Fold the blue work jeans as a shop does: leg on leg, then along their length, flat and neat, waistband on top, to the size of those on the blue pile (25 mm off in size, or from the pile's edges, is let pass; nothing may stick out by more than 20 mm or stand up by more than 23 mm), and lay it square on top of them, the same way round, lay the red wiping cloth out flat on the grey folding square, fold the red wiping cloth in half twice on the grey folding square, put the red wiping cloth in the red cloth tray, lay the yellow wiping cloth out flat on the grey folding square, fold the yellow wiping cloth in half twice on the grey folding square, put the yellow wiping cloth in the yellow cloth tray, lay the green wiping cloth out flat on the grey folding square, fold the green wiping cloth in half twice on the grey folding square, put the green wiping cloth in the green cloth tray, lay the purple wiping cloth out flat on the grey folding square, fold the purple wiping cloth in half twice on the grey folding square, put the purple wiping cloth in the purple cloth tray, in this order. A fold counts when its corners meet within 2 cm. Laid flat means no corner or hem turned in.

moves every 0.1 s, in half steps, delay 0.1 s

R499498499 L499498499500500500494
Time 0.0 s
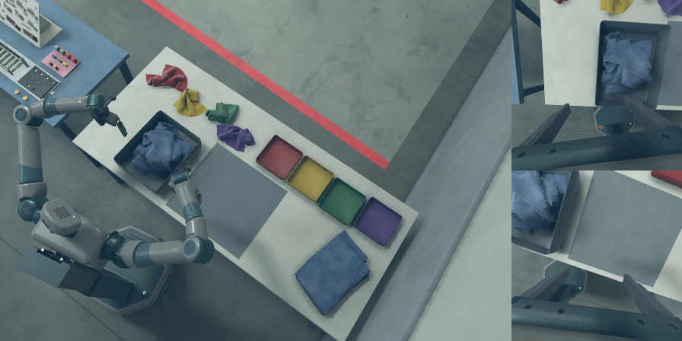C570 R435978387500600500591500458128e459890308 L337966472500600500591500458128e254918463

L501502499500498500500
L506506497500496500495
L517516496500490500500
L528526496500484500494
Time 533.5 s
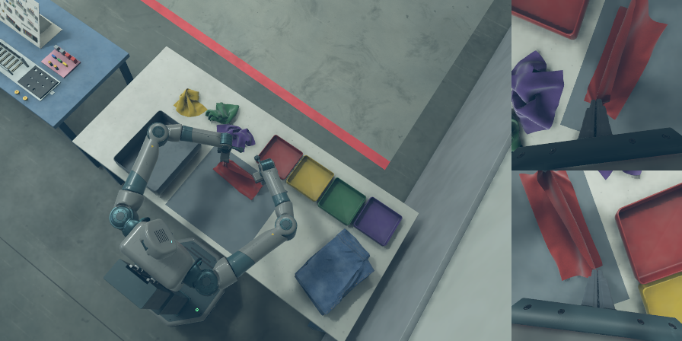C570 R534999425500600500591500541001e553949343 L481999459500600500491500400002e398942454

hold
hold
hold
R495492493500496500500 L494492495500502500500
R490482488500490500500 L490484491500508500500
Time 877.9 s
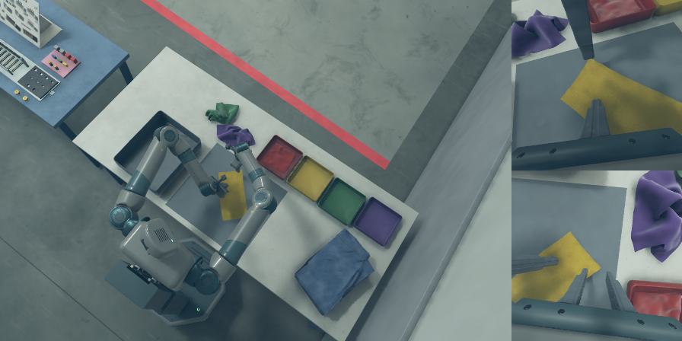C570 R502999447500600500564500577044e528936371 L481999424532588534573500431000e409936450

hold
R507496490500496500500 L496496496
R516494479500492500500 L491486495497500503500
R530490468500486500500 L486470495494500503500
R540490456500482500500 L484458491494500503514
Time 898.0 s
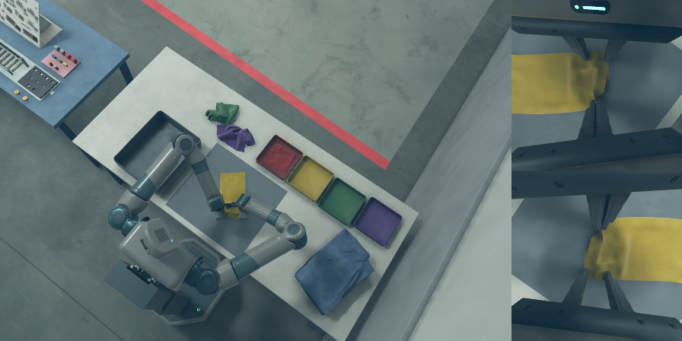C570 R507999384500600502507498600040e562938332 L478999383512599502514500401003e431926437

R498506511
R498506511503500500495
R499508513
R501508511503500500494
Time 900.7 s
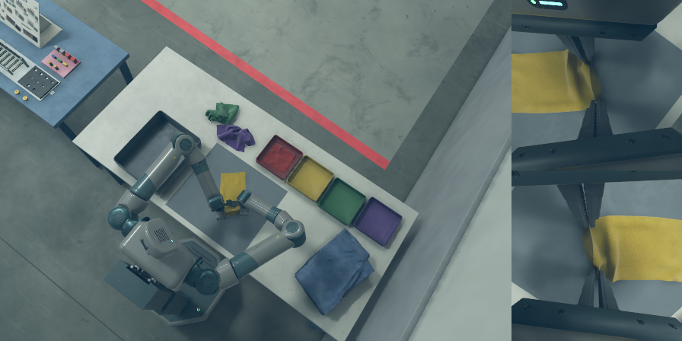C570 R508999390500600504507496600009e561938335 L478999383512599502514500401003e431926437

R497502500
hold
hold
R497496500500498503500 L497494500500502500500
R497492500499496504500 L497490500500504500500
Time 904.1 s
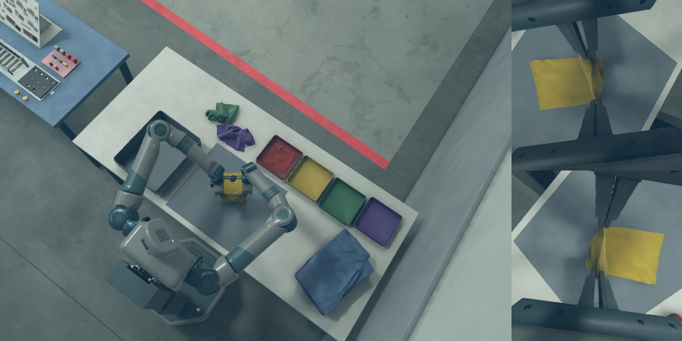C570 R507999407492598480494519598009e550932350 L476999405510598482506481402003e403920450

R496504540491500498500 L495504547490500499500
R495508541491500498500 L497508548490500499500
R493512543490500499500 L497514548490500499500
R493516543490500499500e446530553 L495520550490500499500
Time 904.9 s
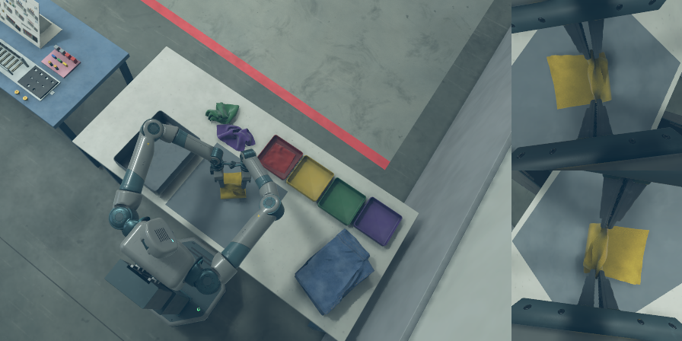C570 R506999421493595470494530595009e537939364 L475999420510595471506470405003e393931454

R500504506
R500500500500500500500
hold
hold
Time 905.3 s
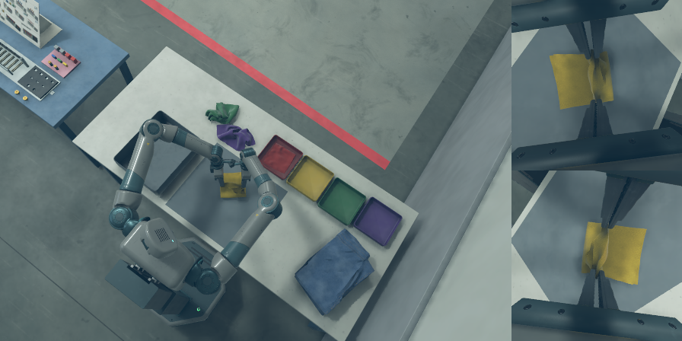C570 R506999422493595469494530595009e534940366 L475999422511595470506469405003e392932455

hold
hold
hold
R503498497 L503498494
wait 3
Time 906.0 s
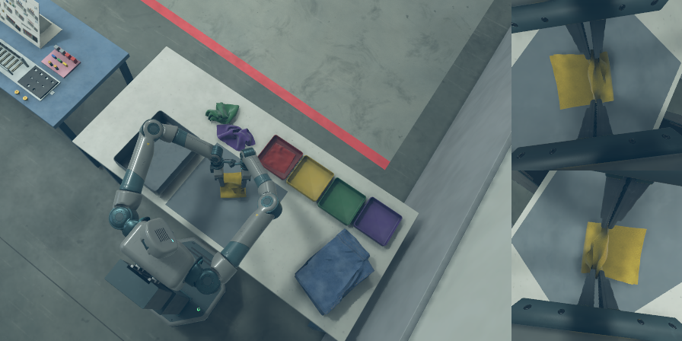C570 R506999422493595469494531595009e534941366 L475999422511595470506469405003e392932455

hold
R499500501497500500500 L500502503
R499504507 L499506507497500500500
R496512516494500500500 L498514517494500500500
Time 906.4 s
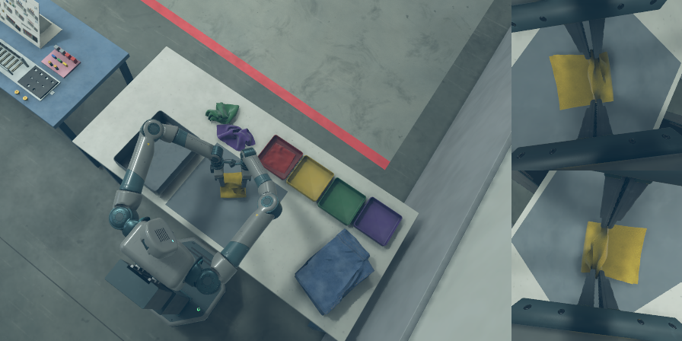C570 R506999422493595469494531595009e534941366 L476999422511595470506469405003e392932455

R498518523493500499500 L498520526493500499500
R497520527493500499500 L497524530493500499500
R498520526494500497500 L497524530493500499500
R498518523496500499500 L497522527
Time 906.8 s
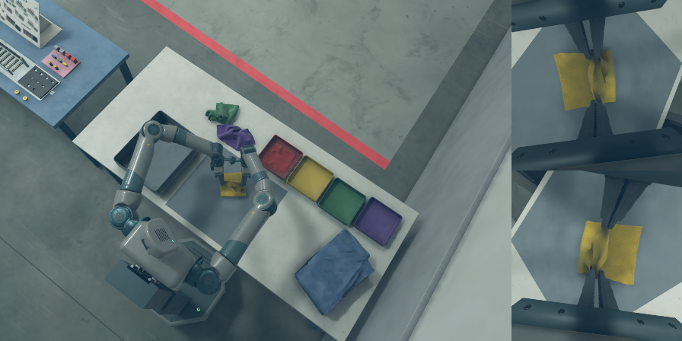C570 R506999426493593465494535594009e529945370 L476999426511593466506465406003e391937455

R498518520 L497520521497500500500
R498518517497500500500 L499518518497500500500
R498514517 L499518516
R499512513 L499516513
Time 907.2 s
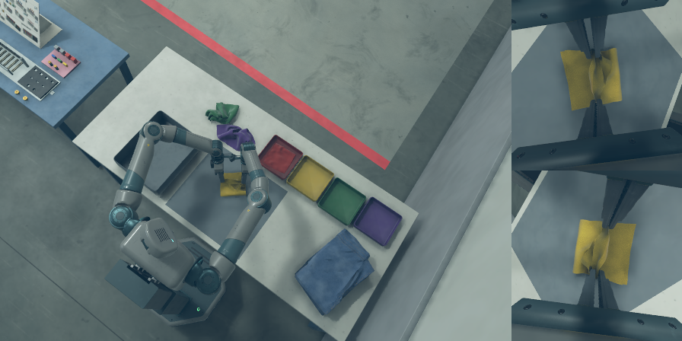C570 R506999430493593463495537593009e523949374 L475999430511593464506463407003e390941456

R499508510 L500512508
L499506504
hold
hold
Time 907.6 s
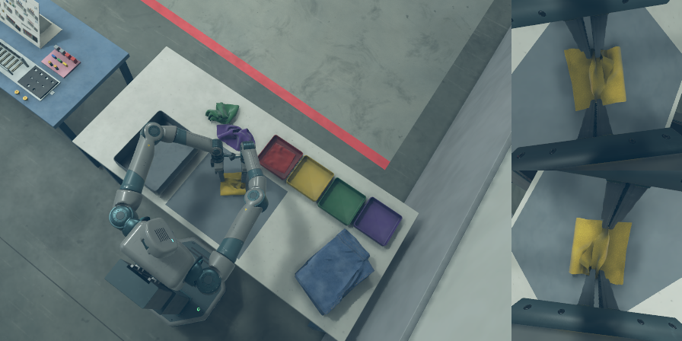C570 R505999432493592462495537593009e519952376 L475999432511593464506463407003e390943456

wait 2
R500500500 L500500500
R500502503 L501502501
R499504504 L502504504
R497504506499500499508 L500504506500500500515
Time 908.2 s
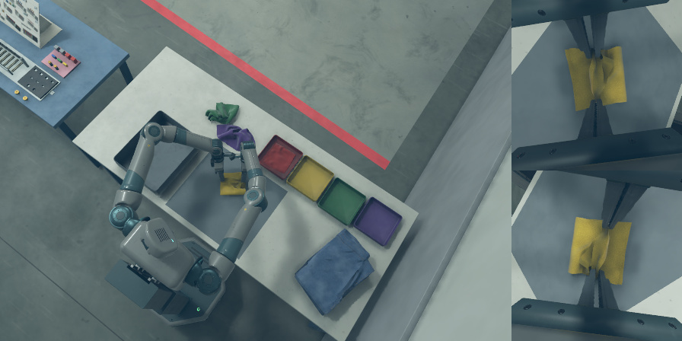C570 R505999432493592463494537593009e518952376 L475999432511593464506463407003e390943456

R499502504501500499500 L500502506500500500506
R497500503503498500515 L499500507503500500511
R499498501506498500500 L499498507504500501500
R499496501508498500494 L499498507509500502506
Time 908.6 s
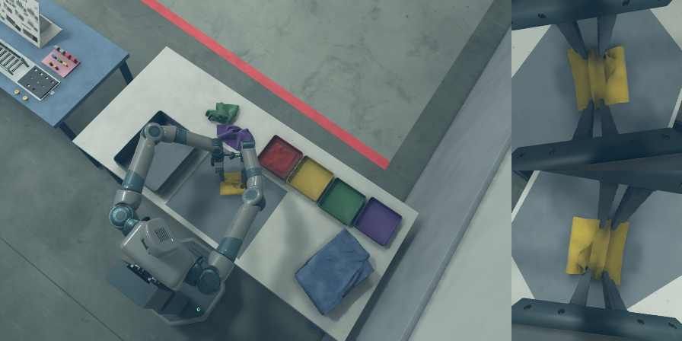C570 R505999433493593463494537593026e517953377 L475999434511593464506463407014e391944456

R500496503510500498500e510486495 L497498506510502504500
R500496503513500498508 L497498506511502502508
R502498504513500498500 L499498507513500504500
R500498508516500501508 L499498510514500502509
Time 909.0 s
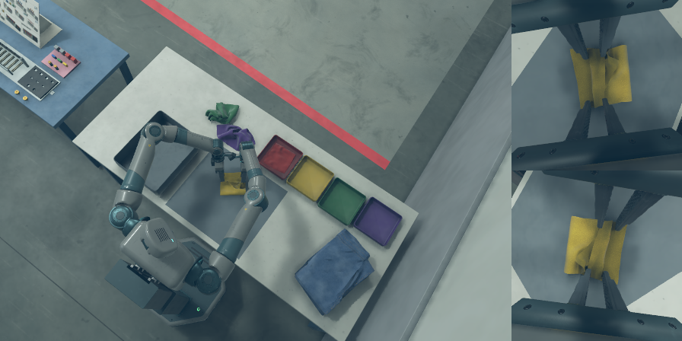C570 R505999434494594468494532595028e519951376 L475999435509595469506468405028e392942455

R501500511518500501500 L499498513517500502500
R501498511520500502509 L501498514520500502508e518474495
R499498513520500502500 L499498513521500500500
R499498513520500502508 L499498513521500500508
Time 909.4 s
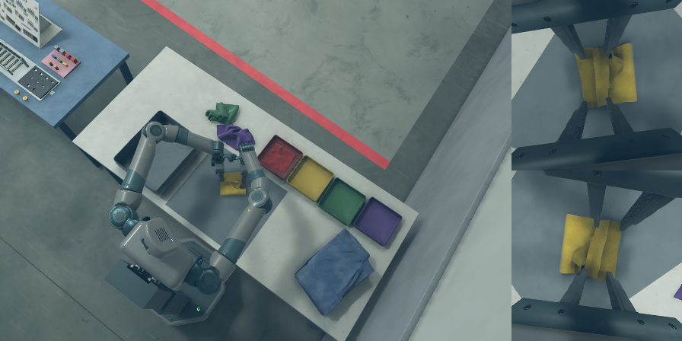C570 R505999436494597476494523597045e524948373 L475999437508597477506477403045e393939455

R499498516520500502500 L499496516518500501500
R496496516517500502508 L499498516518500501509
R498496517517500502500 L498496517517500502500
R496496516517500502509 L498496517517500502508
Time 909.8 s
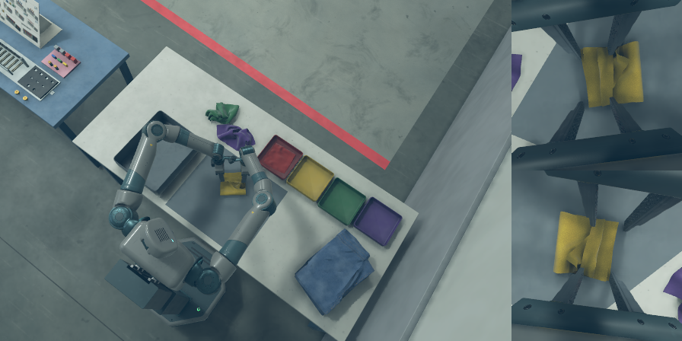C570 R505999439494599486494513599061e528946370 L475999440508599487506487401062e395934454

R498498514514500502500 L498498514514500502500
R499498510510500501500 L499498510510500501500
L500498506
R499498501503500500500
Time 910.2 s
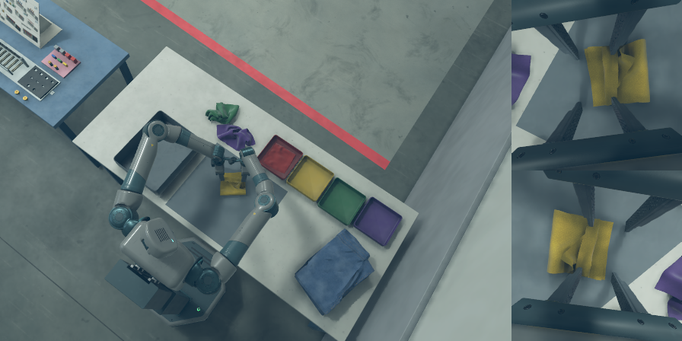C570 R505999442493600493494506600070e531945369 L475999442507600494506494400070e397932454

hold
hold
hold
R501488493500500500496 L500486494503500500496e506490497
R499476489503500500492 L498476490503500500492
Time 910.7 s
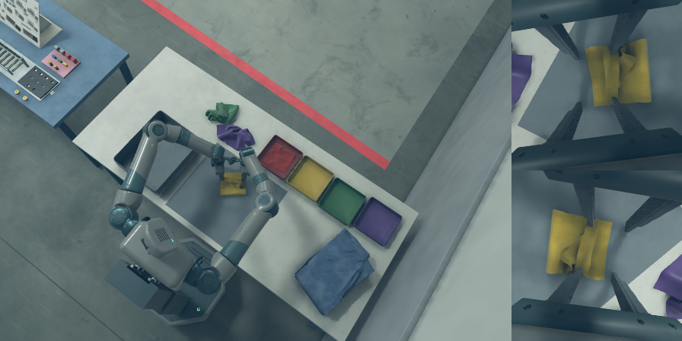C570 R505999442493600494494505600070e531945368 L475999443507600495506494400070e397932453

R501466484 L498466485
R502462477504500501492e522468482 L499462477503500500492
R503468467 L504468466504500498500
R502480453503500503492 L508478450504500498492
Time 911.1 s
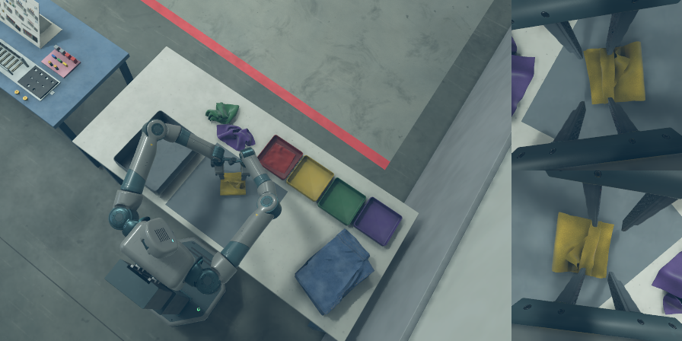C570 R505999440493600496494504600054e534942366 L474999441507600497506496400054e397928453

R501486436503500506500 L511488432504500496500e529480489
R499490424505500507492 L513492417504500496492
R500490416505500507500 L514494410504500496500
R499490418503500506492 L516494409504500496492
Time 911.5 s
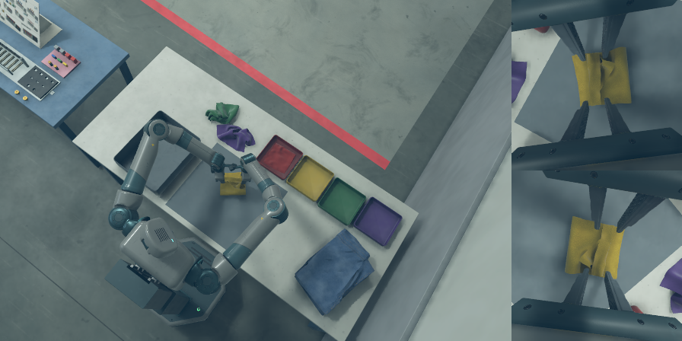C570 R505999431491600498494501600038e541937360 L476999431509600499506498400038e400924451

R497492429502500507500 L513494423504500496500
R496496445 L510496441
R497498465 L505496464
L502498480
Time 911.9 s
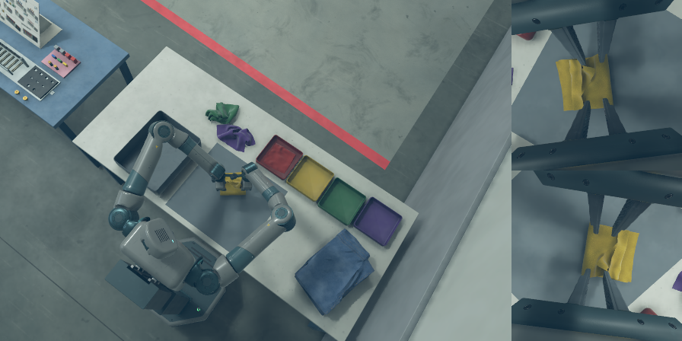C570 R505999420488599499494500600030e549935351 L478999419511599501506500400030e406922449

hold
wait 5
L497498500
hold
hold
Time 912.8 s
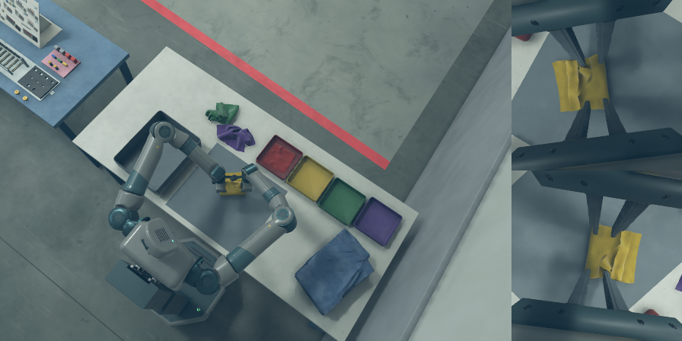C570 R505999419487599499494500600030e550935350 L479999418511599501506500400030e407922449

hold
hold
R496498504501500499519 L500500500500500497504
R491500510503500497537 L500504500500500494509
R484500523504500496500 L501508501501500490500
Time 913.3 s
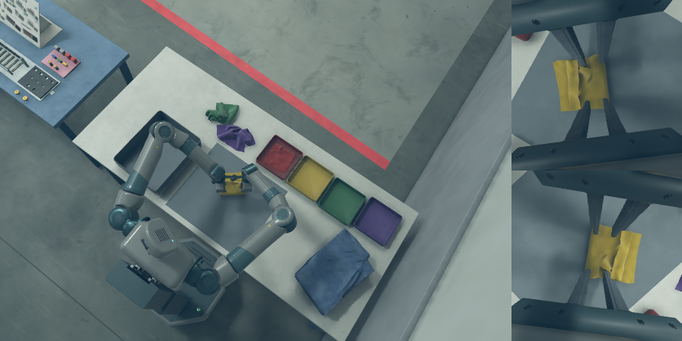C570 R505999419487599499494500600032e550935350 L478999418512599501506500400032e407922449

R477502531507500493523e472498531 L501510501501500487504
R473502538507500493500 L501514501502500486500e483514509
R475504539508502491519 L501516501501500484505
R479504535 L501516501501500487500
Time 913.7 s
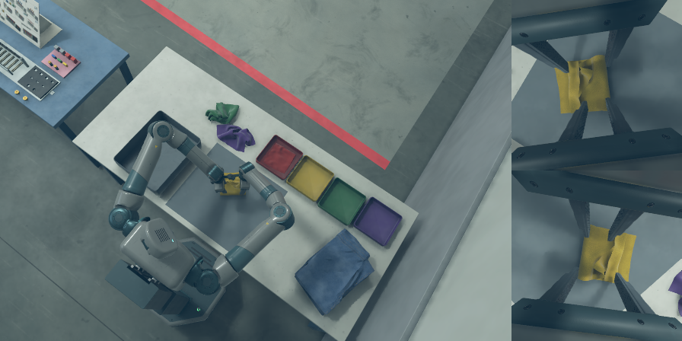C570 R502999423490600502494498600086e547935354 L479999418517598501506500400043e404923450

R483506528505500494500 L500518500501500490500
R488510519 L500518500
R492512512 L501518499
R496516504 L500518497
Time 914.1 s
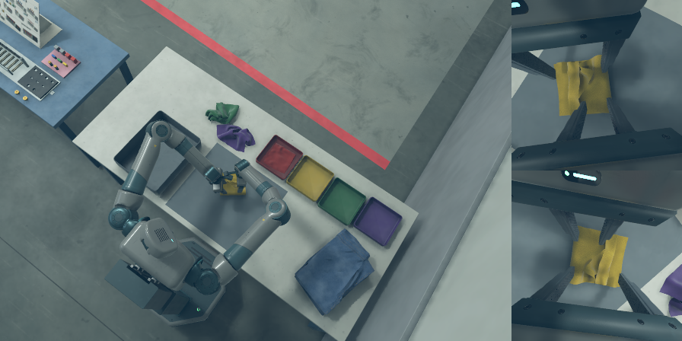C570 R499999428494600504494495600105e543935358 L479999419523597502506500400048e402926451

R499518501501500499504 L500518497e496530504
R500520500 L499516499
R500520500 L499516499
R499516501 L499510499
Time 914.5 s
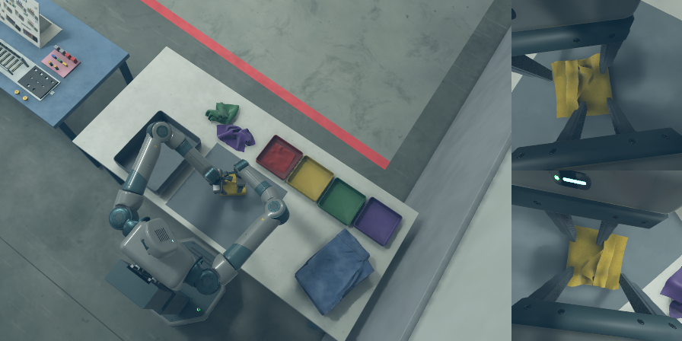C570 R499999429494600505494495600109e542937359 L479999419524597502506500400048e402930452

R499512499 L499508499
R499508499 L499506499
hold
hold
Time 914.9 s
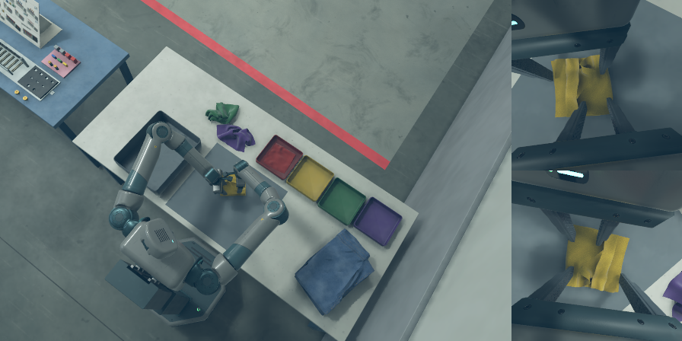C570 R499999430494600505494495600109e542939360 L479999419524597501506500400048e401931452

hold
hold
hold
R500500506
R501500514
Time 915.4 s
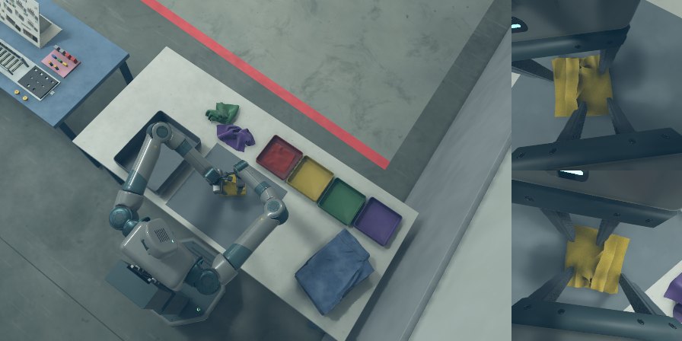C570 R499999430494600505494495600109e541939360 L479999419524597501506500400048e401931452

R501498525e482506516
R500498535
R499496543
R499498545
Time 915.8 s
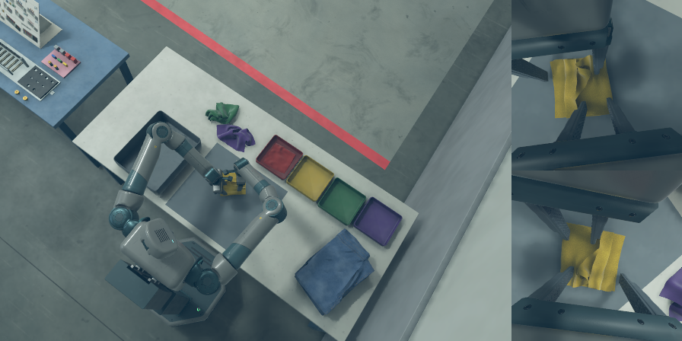C570 R499999434494600505494495600109e540940361 L479999419524597501506500400048e401931452

R499498540
R499500531
R499500518
hold
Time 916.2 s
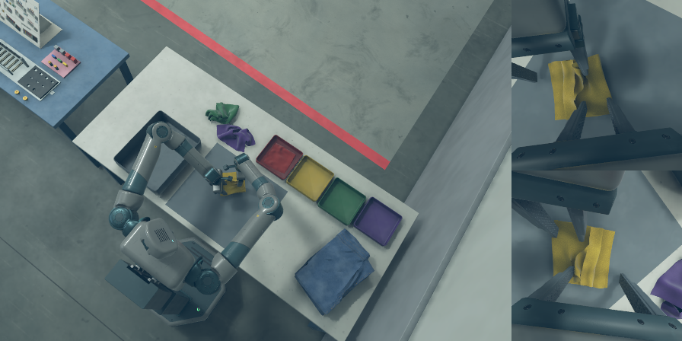C570 R499999440494600505494495600109e536942365 L479999419524597501506500400049e401931452

hold
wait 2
R500496500
R500494503
R500488508
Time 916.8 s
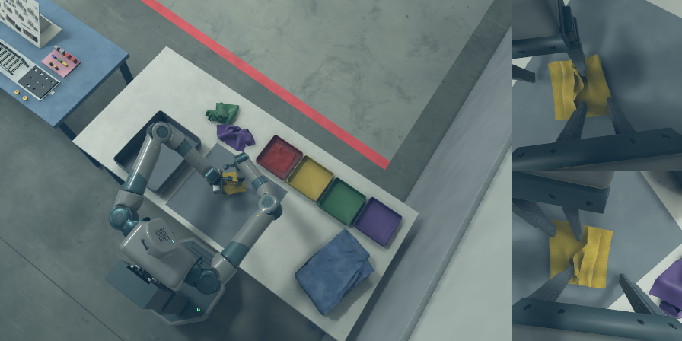C570 R499999441494600505494495600109e535942366 L479999419524597501506500400048e401931452

R499486513
R498484514
R498484514
R499484516
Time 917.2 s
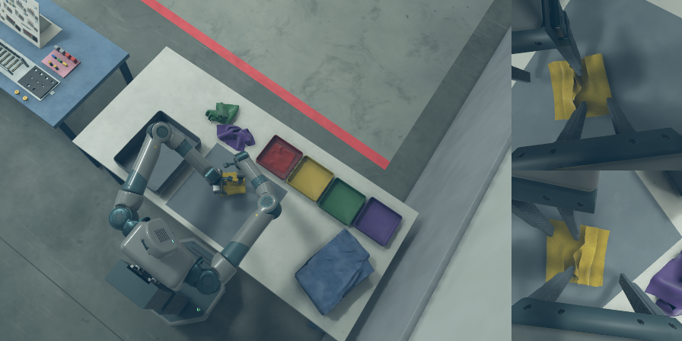C570 R499999443494600505494495600109e534942366 L479999419524597501506500400049e401931452

R499486516
R501486517
R502488518
R502488518
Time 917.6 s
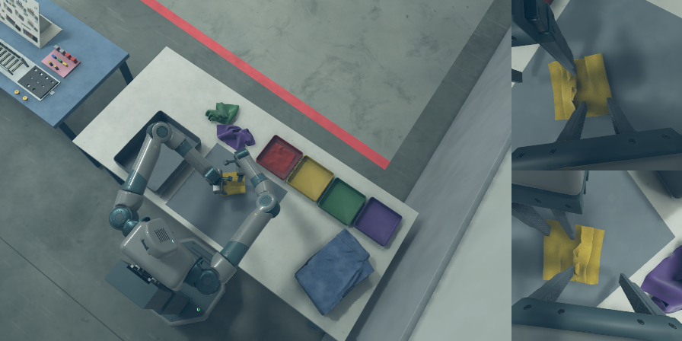C570 R499999446494600505494495600109e532942368 L479999419524597501506500400048e401931452

R501488520
R500490521
R498490523e477504517
R500492521
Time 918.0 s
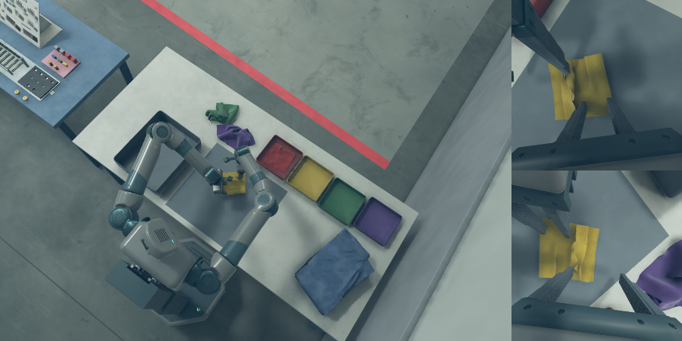C570 R499999449494600505494495600109e530942369 L479999419524597501506500400048e401931452

R501494517
hold
hold
hold
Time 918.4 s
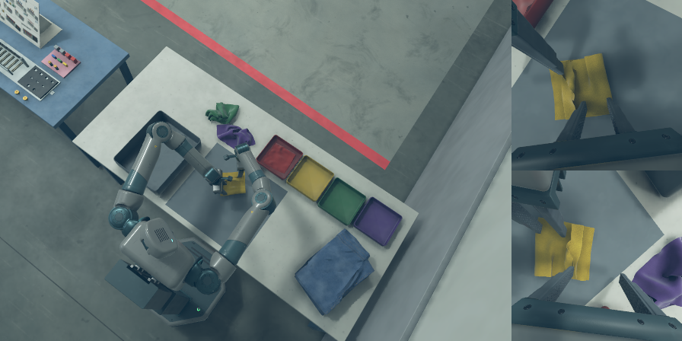C570 R499999452494600505494495600109e528942371 L479999419524597501506500400049e402931452

hold
R501492499500500500497 L497498500
R503488497500500500490 L497492500500500503504
R505482494 L496484502500500506500
R509478490 L494478500502500507497
R511480485 L493476502500500508500
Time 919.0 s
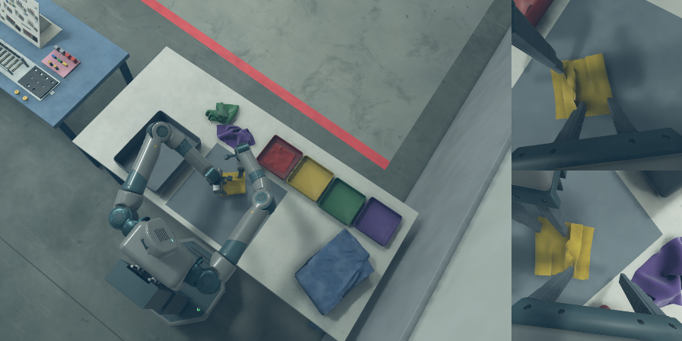C570 R500999452494600505494495600109e528942371 L479999419523597501506500400052e402930452

R513484480 L493476502500500508500
R516492468500500500486 L494482503500500508500
R521500454500500500475 L494488503502500510500
R523508437e545488465 L494494503502500510500
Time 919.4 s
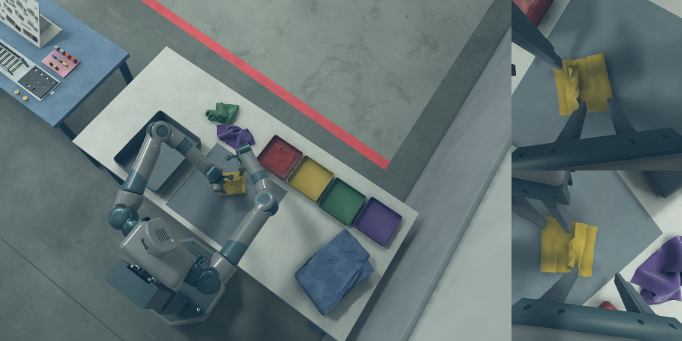C570 R502999449494600505494495600085e531940369 L478999420519598501506500400049e402927451

R526512421499500499488 L493494505503500511500
R527514411 L490494505503500511500
R527514408499500499489 L492494506503500511500
R524512411497500500500 L492496506502500510500
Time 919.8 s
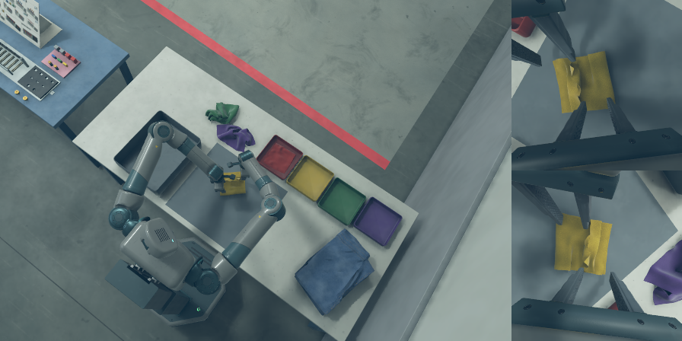C570 R505999439495600505493495600062e539937362 L477999421513599503506502400049e405925450

R522512417497500500489 L493498505502500510500
R515508433 L493498502
R510504450e522492476 L496498502502500504500
R504500469499500499500 L496498502
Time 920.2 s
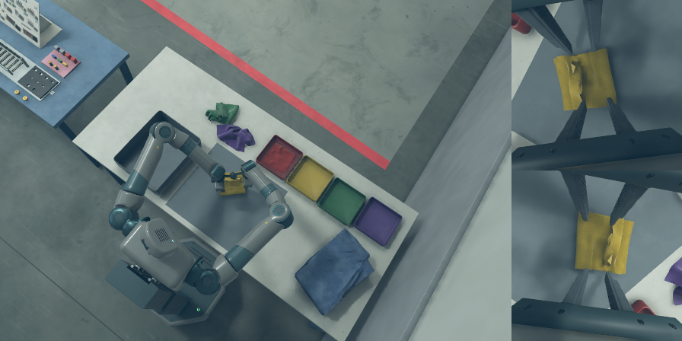C570 R509999426495600504493496600040e547936354 L476999422508600503506503400049e407924449

hold
hold
hold
hold
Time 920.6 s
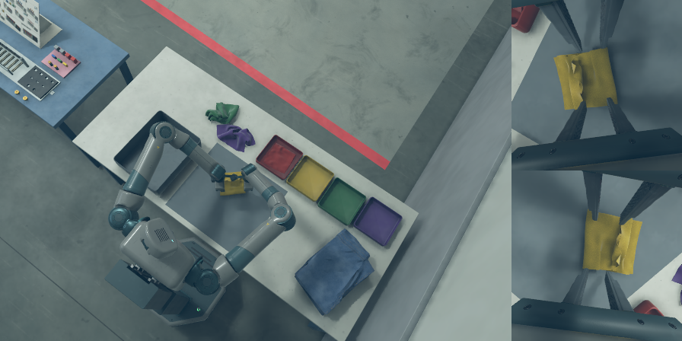C570 R510999422496600504494496600040e549934352 L476999422507600504506503400049e407924449

R497500506499504499494 L499500499500500503503
R495502512500506497488 L499500499500500503496
R491504524498510496500 L499502501500500506500
R489506533500514494494 L499502504500500506497
